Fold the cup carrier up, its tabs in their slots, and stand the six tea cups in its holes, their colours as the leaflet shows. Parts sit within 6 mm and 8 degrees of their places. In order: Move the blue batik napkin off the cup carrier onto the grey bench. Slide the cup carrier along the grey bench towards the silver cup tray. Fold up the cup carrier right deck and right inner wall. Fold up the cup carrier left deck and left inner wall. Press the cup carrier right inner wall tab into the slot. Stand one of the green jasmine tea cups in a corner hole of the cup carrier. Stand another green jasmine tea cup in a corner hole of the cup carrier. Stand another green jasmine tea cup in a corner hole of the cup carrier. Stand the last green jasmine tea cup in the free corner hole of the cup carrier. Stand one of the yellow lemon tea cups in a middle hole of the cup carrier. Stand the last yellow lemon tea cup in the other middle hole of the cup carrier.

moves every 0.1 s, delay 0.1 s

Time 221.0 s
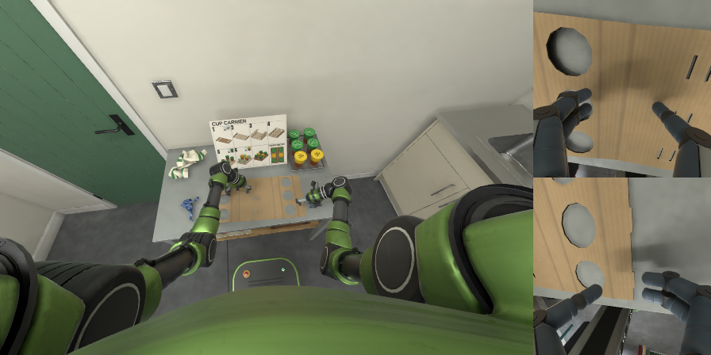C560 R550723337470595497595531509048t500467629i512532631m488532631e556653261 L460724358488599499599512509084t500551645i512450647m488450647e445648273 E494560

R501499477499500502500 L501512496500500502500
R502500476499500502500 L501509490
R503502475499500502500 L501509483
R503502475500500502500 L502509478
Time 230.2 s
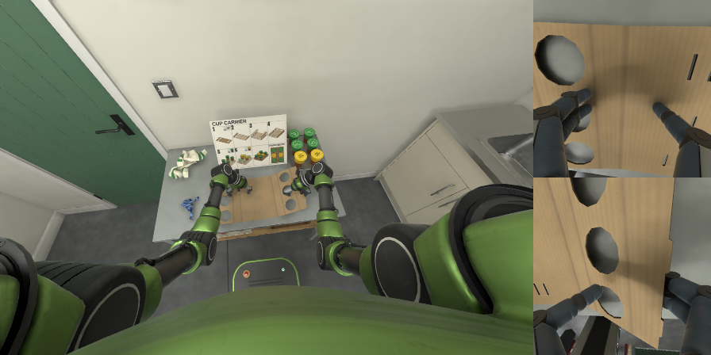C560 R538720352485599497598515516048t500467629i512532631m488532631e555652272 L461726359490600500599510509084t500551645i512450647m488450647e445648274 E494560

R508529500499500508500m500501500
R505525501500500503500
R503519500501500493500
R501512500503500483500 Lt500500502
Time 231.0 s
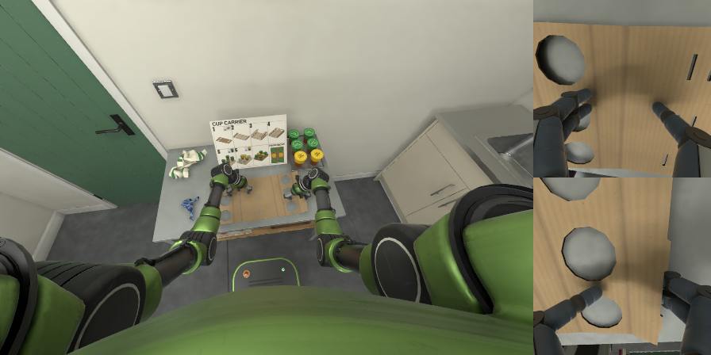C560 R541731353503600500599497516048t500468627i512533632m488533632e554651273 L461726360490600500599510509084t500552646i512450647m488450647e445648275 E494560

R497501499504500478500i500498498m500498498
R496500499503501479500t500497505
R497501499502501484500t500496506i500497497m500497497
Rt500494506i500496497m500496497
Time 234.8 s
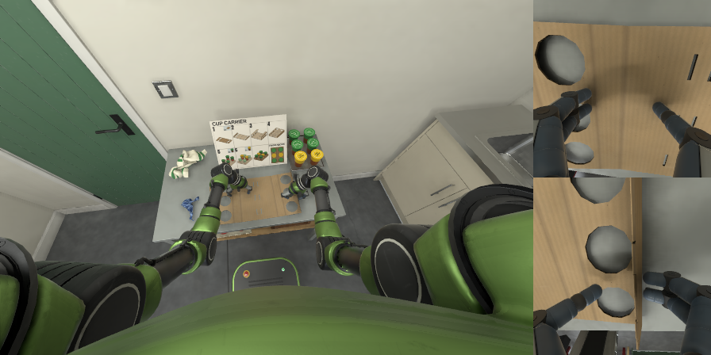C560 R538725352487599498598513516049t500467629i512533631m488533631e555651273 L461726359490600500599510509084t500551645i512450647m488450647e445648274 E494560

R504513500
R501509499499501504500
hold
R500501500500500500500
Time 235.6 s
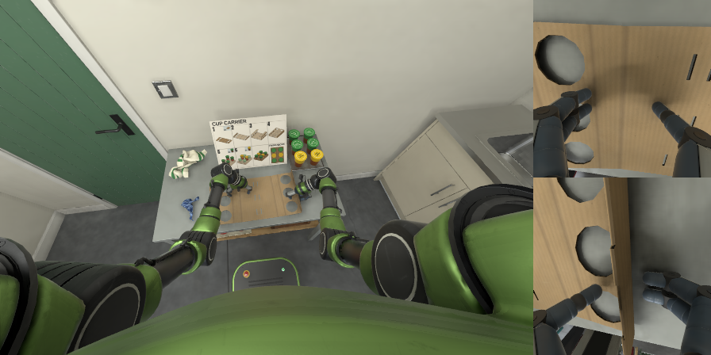C560 R540729352476597496596524515049t500467629i512533631m488532630e557650277 L461726359490600500599510509083t500551646i512450647m488450647e445648274 E494560

R491505498
R487504497
R483501497500500498500
R481497497501500490500
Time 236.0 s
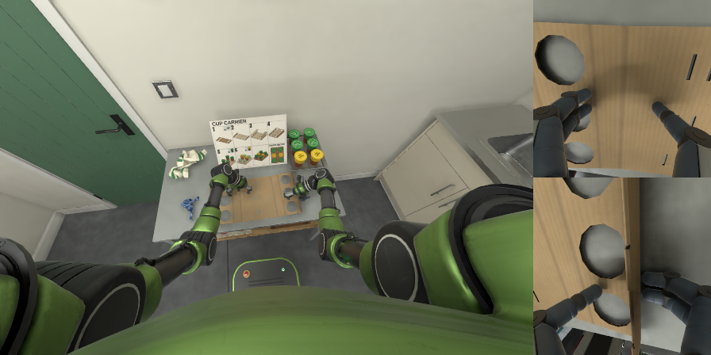C560 R536730351477597496596524515049t500467629i512532630m488532630e556651276 L461726359491600500599509509083t500551646i512450647m488450647e445648274 E494560

R480493497503500482500
R482494497504500476500 Lt500501500
R484496497505500473500
R487499498505500471500
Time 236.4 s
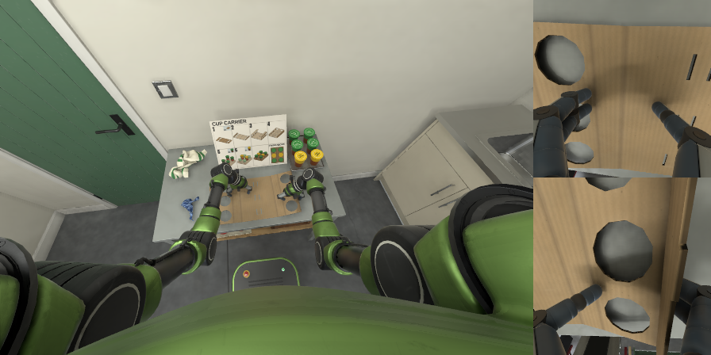C560 R531728350497600499599503516048t500467629i512533630m488532630e553652271 L461726359491600500599509509083t500551646i512450647m488450647e445648274 E494560

R488501498505500470500i500499500
R488501498505500470500t500499501m500497500
R486501497505500470500i500495500m500495500
R485499497505500470500t500497502i500493500m500493500 Lt500502501
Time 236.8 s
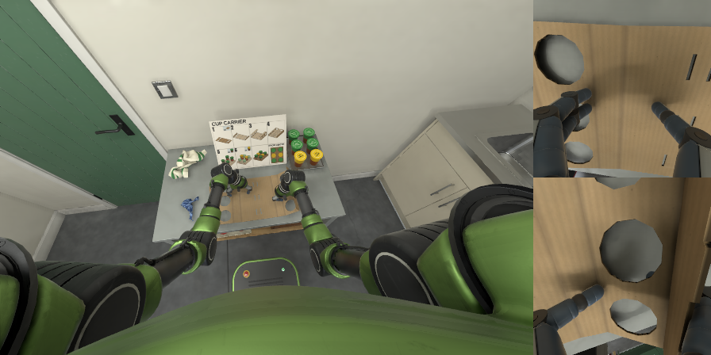C560 R528727350535593505592464515051t500469628i512537631m488537631e548652269 L461726359490599500599510509082t500549645i512450647m488450647e444648275 E494560

R484497498505500470500t500496502i500492499m500492499 Lt500503501
R482495498504499470500i500490499m500491499
R481496497504499472500i500489498m500490499 Lt500504501
R485498497503499481500i500488498m500489498
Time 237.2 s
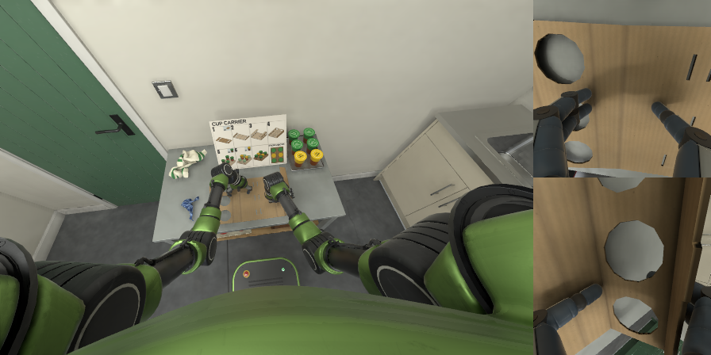C560 R525725350562578510577438512053t500466630i512537631m488537631e544651272 L461726360490599500599510509083t500550645i512450647m488450647e445648275 E494560

R492501498501500490500i500489498m500490498
hold
Rt500499500
Rm500498500
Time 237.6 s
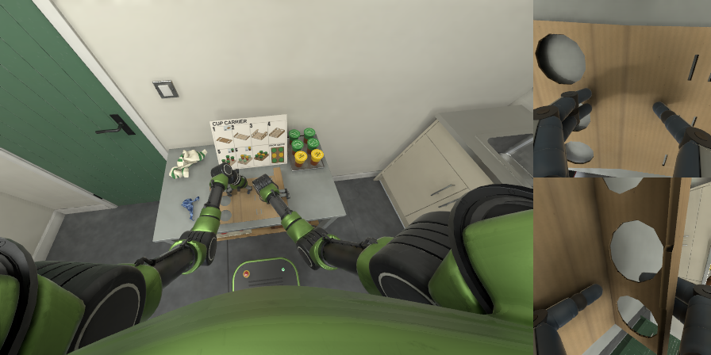C560 R523724349571570511569428511044t500467630i512528630m488528630e540650275 L461726359490600500599510509084t500552645i512450647m488450647e445648274 E494560

Ri500498500m500499500
R498501499499500502500t500494505i500503505m500504506
R491498498498500510500t500484517i500514519m500515519
R484495497497500519500t500476517i500525518m500525518
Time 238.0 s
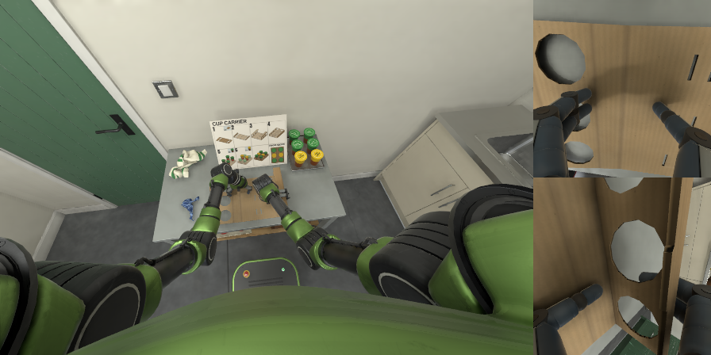C560 R521724349568572511571431511049t500468635i512533637m488534638e540650274 L461726359490600500599510509084t500551645i512450647m488450647e445648274 E494560

R479494496496500525500t500469513i500524512m500525512 Lt500502501
R477494495495501527500t500468505i500522503m500522503 Lt500502501
R479495495495501527500t500466499i500515500m500514500
R483496496495500527500t500473495i500511498m500510498
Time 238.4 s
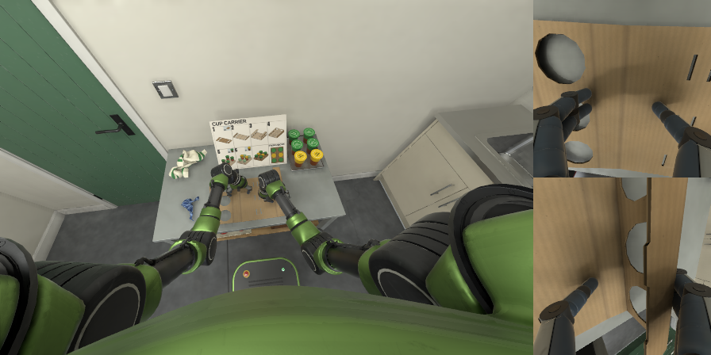C560 R513720348543590507589456513102t500446649i512565648m488566648e544651271 L461726360490600500599510509083t500551646i512450647m488450647e445648275 E494560

R488493497495500527500t500504498i500494501m500495501
R492489498495500527500t500530499i500479503m500480503
R492487498495500528500t500540497i500471503m500472503
R490486499496500528500t500528497i500477502m500477502
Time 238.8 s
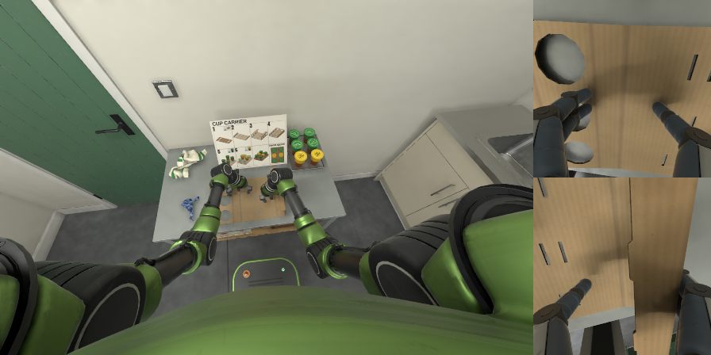C560 R509717347513599502598487515074t500462646i512553650m488553650e548652268 L461726359491600500599509509084t500551646i512450647m488450647e445648274 E494560

R487487498496500528500t500479499i500506496m500505496
R483491497496500528500i500512495m500512495
R482498497496500526500i500513495m500513495
R485505498496500522500i500507497m500507497
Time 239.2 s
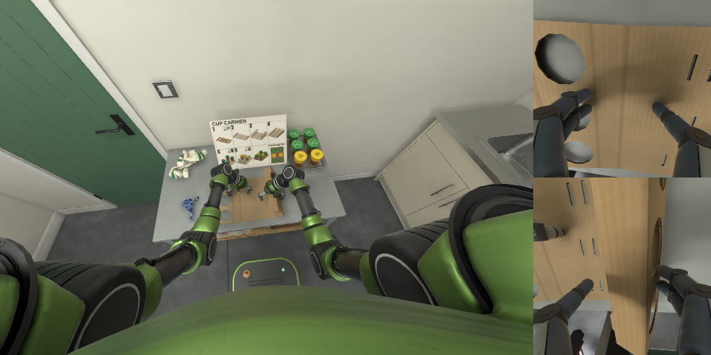C560 R504713346485599498598515515096t500446646i512559646m488559646e549652267 L461726359490600500599510509083t500551646i512450647m488450647e445648274 E494560

R493513499497500515500i500501499m500501499
R500517500i500497501m500497501 Lt500503501
Ri500494502m500494502
Ri500492503m500492502
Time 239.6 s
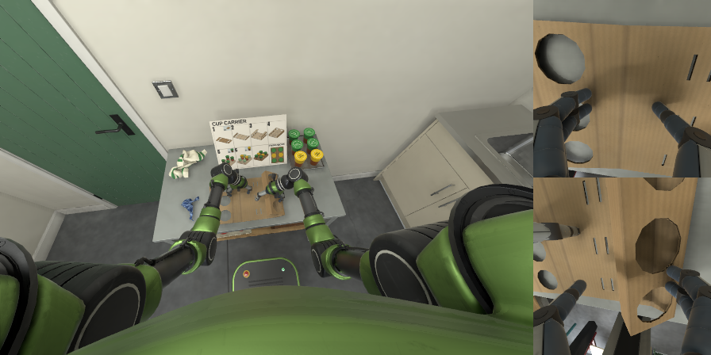C560 R502717346471596495595529514109t500441645i512567643m488567643e550652268 L461726359490600500599510509083t500551646i512450647m488450647e445648274 E494560

R499504499i500490503m500490503
Ri500489503m500489503
Ri500487503m500488503
Ri500487503m500487503 Lt500504500
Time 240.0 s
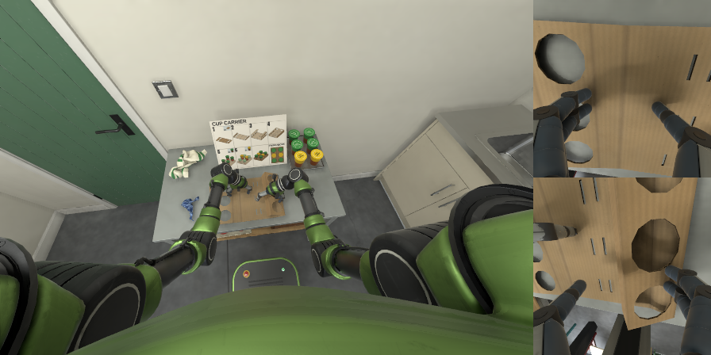C560 R502717346471596496595529514106t500441645i512564645m488564645e550652268 L461726359490600500599510509083t500551646i512450647m488450647e445648274 E494560

Ri500487503m500487503
Ri500487503m500488503
Rm500489502
Ri500491502
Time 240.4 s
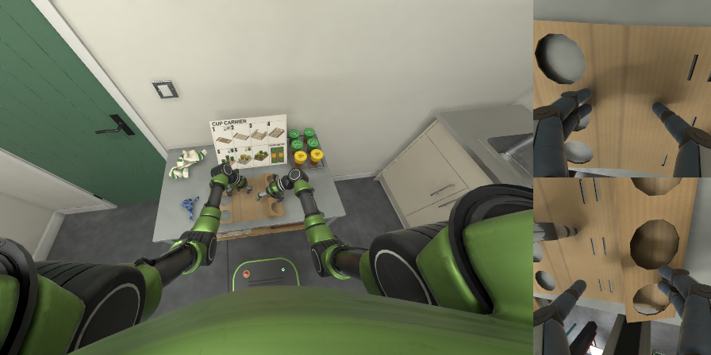C560 R502717346471596496595529514099t500441645i512557647m488557647e550652268 L461726359490600500599510509084t500551645i512450647m488450647e445648274 E494560

Rm500493501
R502498500
R508489501i500493501m500496501
R515479502i500495500m500498500
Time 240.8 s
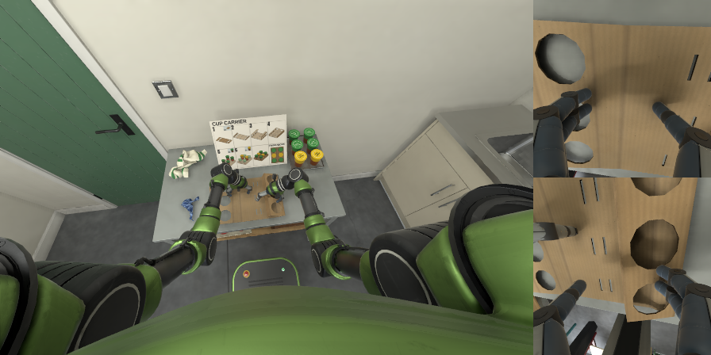C560 R503716346471595495594530514095t500441645i512553648m488552648e551652268 L461726359490600500599510509084t500551645i512450647m488450647e445648274 E494560

R522472504499500503500i500498500m500501500 Lt500503501
R528468505499500504500
R532466505499500504500i500502499m500505499
R533469505499500504500i500505499m500505499
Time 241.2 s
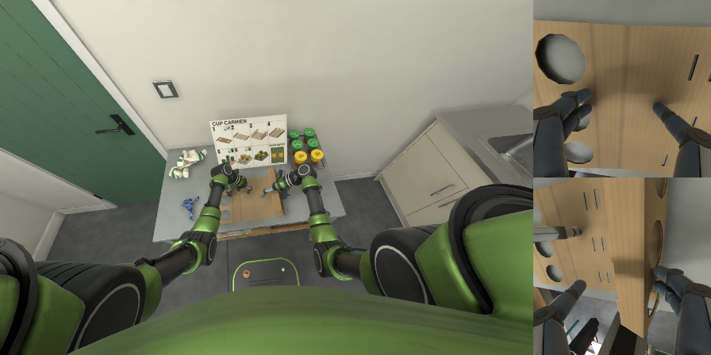C560 R510707347468594495593533514094t500441645i512552648m488552648e552652267 L461726359490600500599510509084t500552645i512450647m488450647e445648274 E494560

R530474504499500504500i500506499m500505499
R523482504500500503500
R513490502500500502500
hold
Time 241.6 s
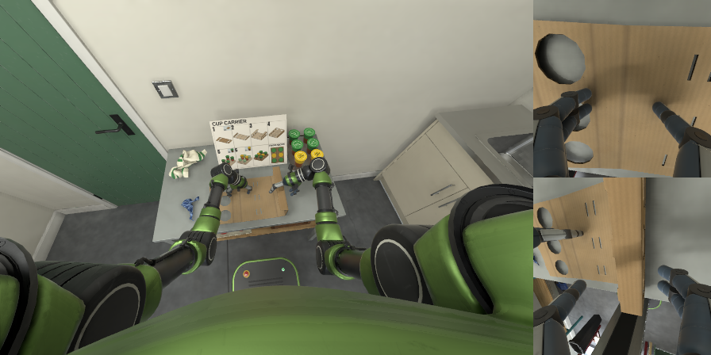C560 R519698348463593495592537514099t500441645i512557647m488557647e553652268 L461726359490600500599510509084t500551645i512450647m488450647e445648274 E494560

R501500500 Lt500503501
hold
hold
R516502503500500501500t500509500i500492500m500492500
R533504505499500502500t500513500i500489500m500488500
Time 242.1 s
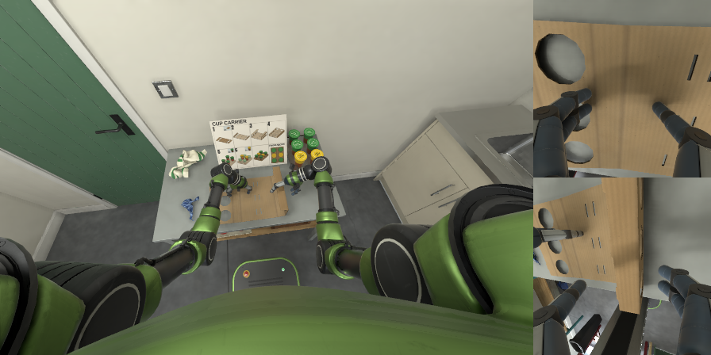C560 R521698349463593494592538514097t500442645i512556647m488556647e554652268 L461726359490600500599510509084t500551645i512450647m488450647e445648274 E494560

R549509507499500503500t500512500i500489500m500488500
R554516508t500503500i500498500m500498500
R549525508500500501500t500513500i500490500m500490500
R538532505t500503500i500499500m500498500
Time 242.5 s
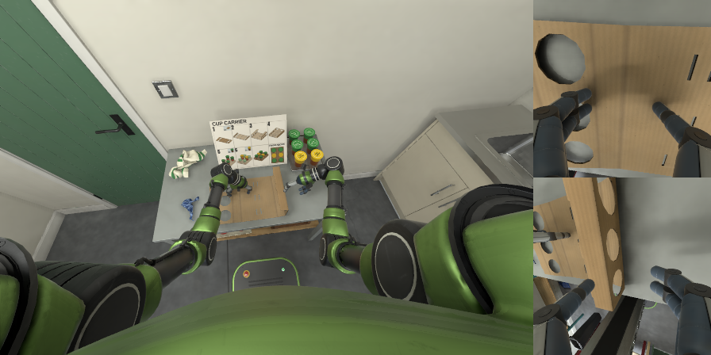C560 R536702351460591494590541513077t500453645i512547647m488547647e556651272 L461726359490600500599510509084t500551646i512450647m488450647e445648274 E494560

R515533502500500500500t500514498i500490499m500489499 Lt500503501
R494531498500500501500t500497498i500500498m500500498
R475521496t500496499m500501499
R465511494500500502500
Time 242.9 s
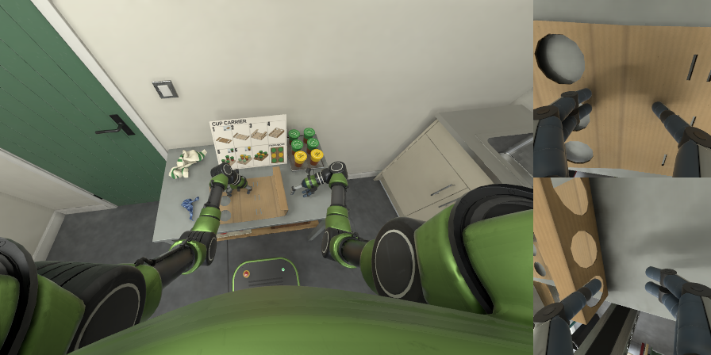C560 R539713351458591494590542513065t500459644i512541645m488541645e558650276 L461726359490600500599510509083t500551646i512450647m488450647e445648274 E494560

R461503493500500503500m500502500
R461501494499500504500
R463502494499500504500
R464504494499500504500
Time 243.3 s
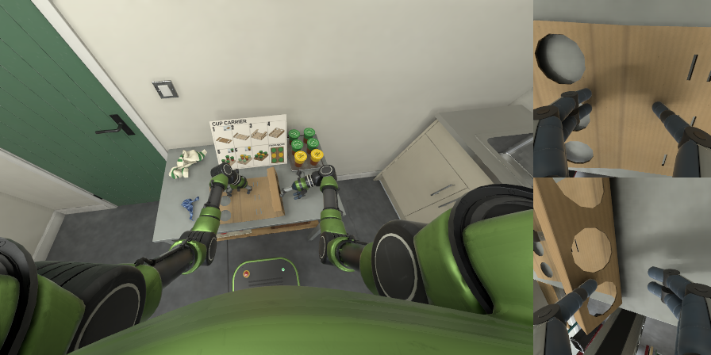C560 R526714349455589493588545513069t500457644i512543645m488543646e556651273 L461726359490600500599510509083t500551646i512450647m488450647e445648274 E494560

R467507494500500505500
R471510495500500505500
R481508497
Rt500498500
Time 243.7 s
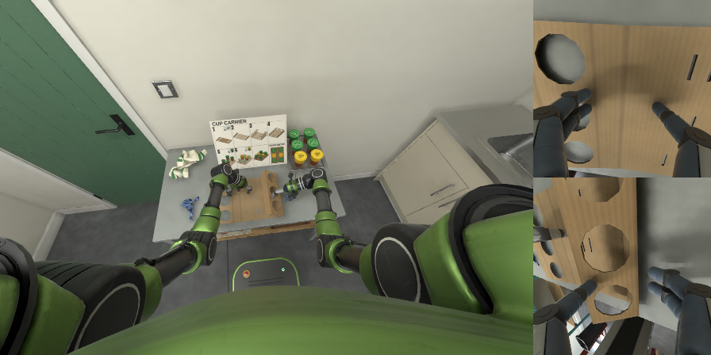C560 R516717348451587492586550513069t500457644i512543645m488543646e554651273 L461726359490600500599510509083t500551646i512450647m488450647e445648274 E494560

Lt500503500
hold
hold
R497505499499500502500
R493508498499500504500 Lt500503501
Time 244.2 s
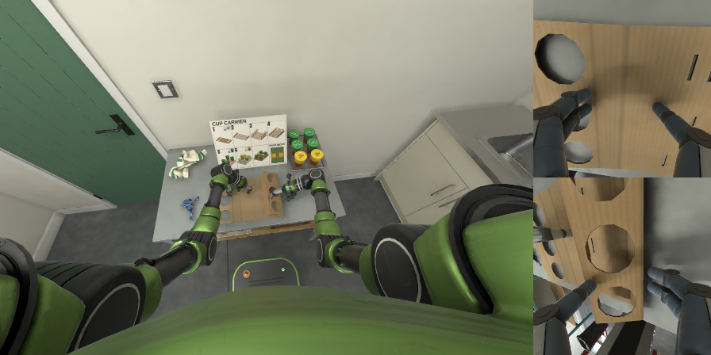C560 R515718348450586492585551513070t500455644i512543645m488543646e554651273 L461726359490600500599510509084t500551645i512450647m488450647e445648274 E494560

R489509498
R487507498
R487503498500500499500
R487499498501500497500
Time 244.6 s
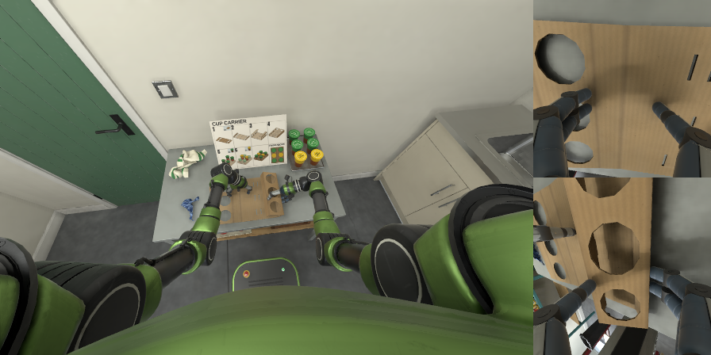C560 R512720347447585492584553513071t500455644i512543645m488543645e554651274 L461726359490600500599510509084t500551645i512450647m488450647e445648274 E494560

R488496498501500494500
R489495498501500492500t500500501
R490495498502500488500
R492495499502500486500t500501500i500498501
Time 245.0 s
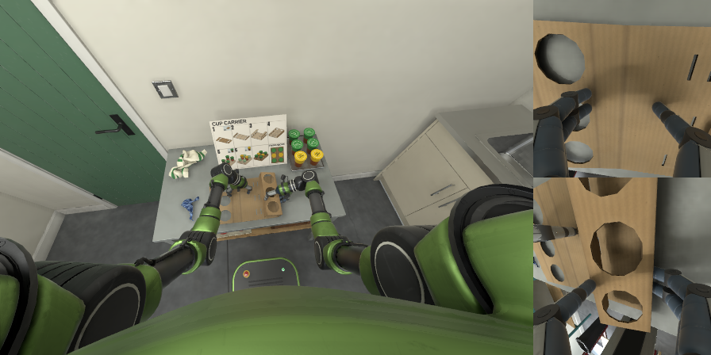C560 R508719346455589493588545513073t500455645i512545645m488544645e552652271 L461726359490600500599510509083t500551645i512450647m488450647e445648274 E494560

R494496499502500489500m500498500
Ri500497500
Ri500496500m500497500
hold
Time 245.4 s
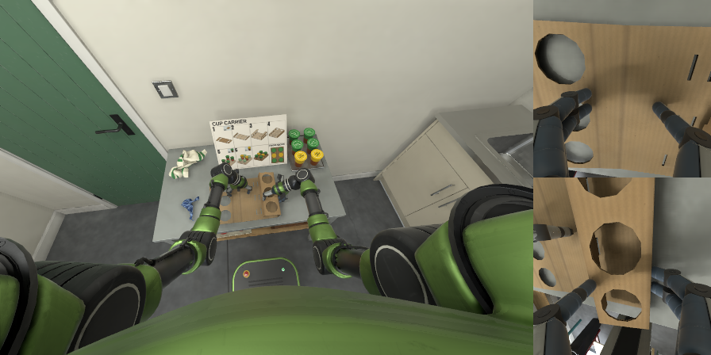C560 R507718346464593494592536514072t500455644i512545646m488545646e552652269 L461726359490600500599510509084t500551645i512450647m488450647e445648274 E494560

Rt500501500i500496500m500496500
R500500500m500496499
Ri500496499
R499499500500500498500
R497499500501500493500i500496499
R494498499502500490500
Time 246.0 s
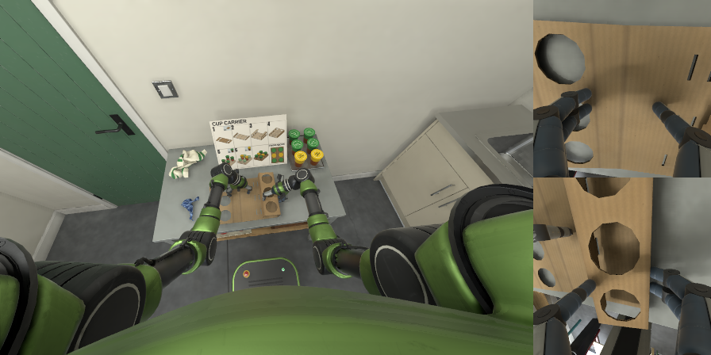C560 R507718346465594494593535514071t500455644i512543645m488543645e551652269 L461726359490600500599510509084t500551645i512450647m488450647e445648274 E494560

R494499499502500487500t500502500
R494499499502500489500
Ri500496500 Lt500503501
Rt500503499
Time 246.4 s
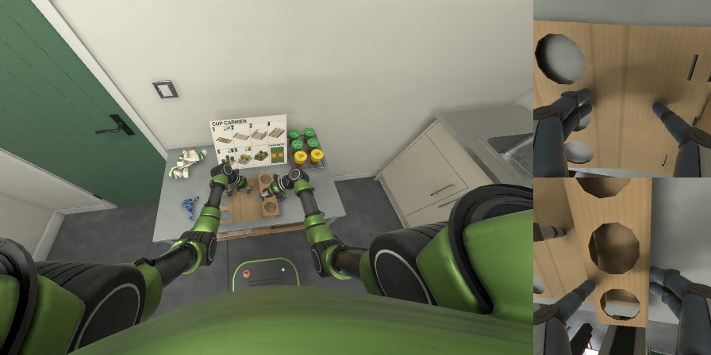C560 R505718346478597496596522515071t500455644i512543645m488543645e551652268 L461726359490600500599510509084t500551645i512450647m488450647e445648274 E494560

hold
Rt500504499
Rt500504500
hold
R499499500m500496500
R498499500500500499500t500504500
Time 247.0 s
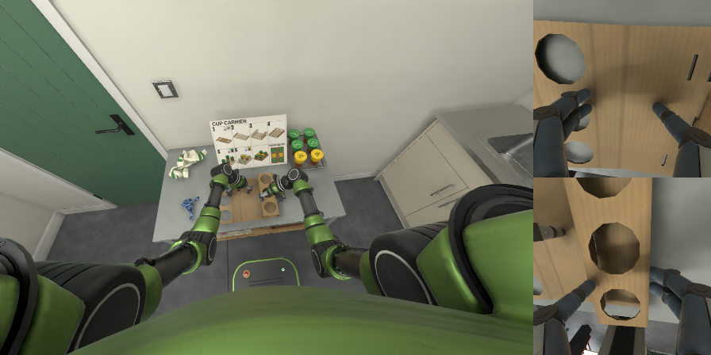C560 R505718346479598497597522515072t500455644i512544645m488543645e550652267 L461726359490600500599510509084t500551645i512450647m488450647e445648274 E494560

R497500500500500498500t500505500
R497500500501500497500i500495499
R497501500501500496500
R497501499501500495500i500494500
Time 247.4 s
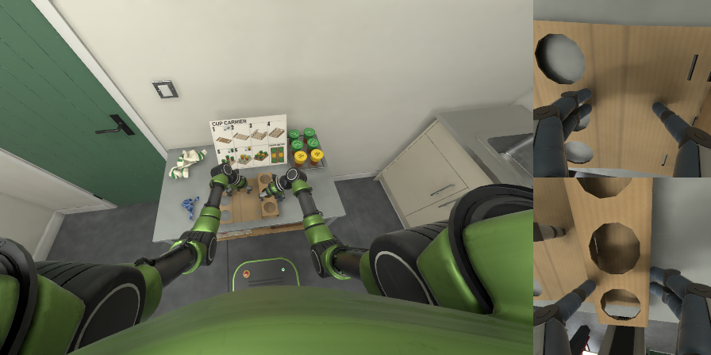C560 R504718346481598497597519515072t500455644i512544645m488544645e550652268 L461726359490600500599510509084t500551646i512450647m488450647e445648274 E494560

R497501500501500495500t500505501i500494500
R497501500501500495500 Lt500503501
R498501500
Rm500495501
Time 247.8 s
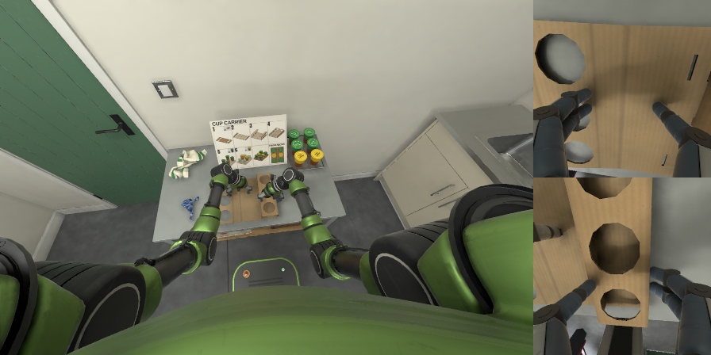C560 R503719346487599498598513515071t500455645i512544645m488544645e549652268 L461726359490600500599510509084t500551646i512450647m488450647e445648274 E494560

hold
Rm500494500
Ri500493500
Rt500505499
R499502500500500499500 L499508495
R499504500500500498500i500493499 L499500495
R499505500500500497500t500506499 L498492494
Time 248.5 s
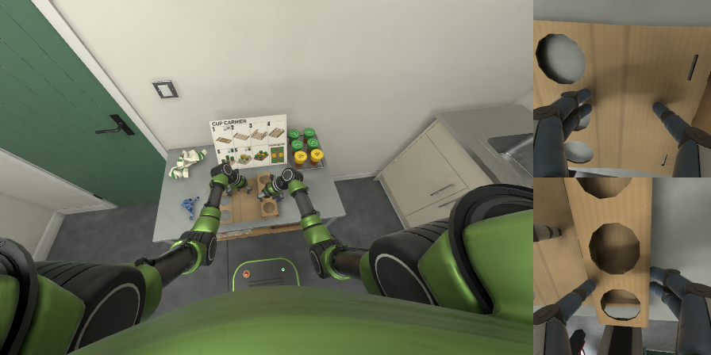C560 R503719346488599498598512515071t500455644i512544645m488543646e549652267 L461725359490599500599510509085t500552646i512450647m488450647e445648274 E494560

R499507499500500496500 L494485493
R499508498501500496500t500507500 L489480493t500499500
L484481491t500498499
Rt500507501 L484486490t500497499
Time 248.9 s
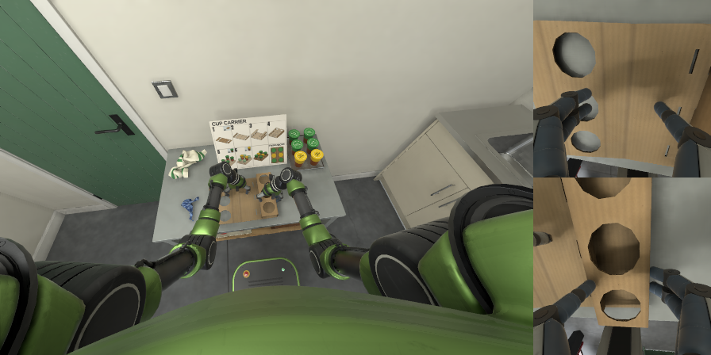C560 R503719346489599499598511515071t500455643i512543645m488543645e549652267 L458721357487599499599513509086t500553646i512450647m488450647e445649271 E494560

Rm500494499 L489492494
hold
Rt500508502i500492500
hold
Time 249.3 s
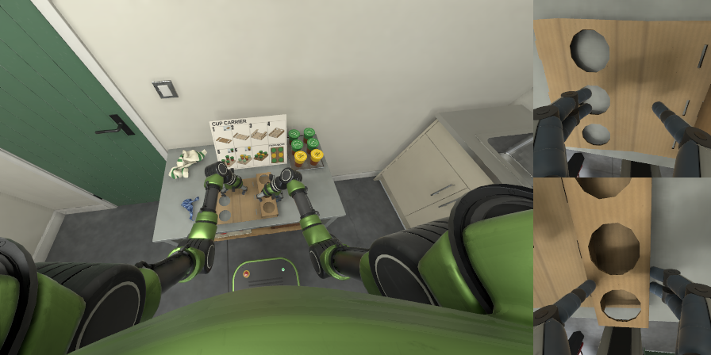C560 R503719346489599499598511515071t500455643i512543645m488543645e549652267 L455718355486599499599514509083t500551645i512450647m488450647e444650268 E494560

hold
hold
L499500500
Rt500508501 L498500500
Ri500492499
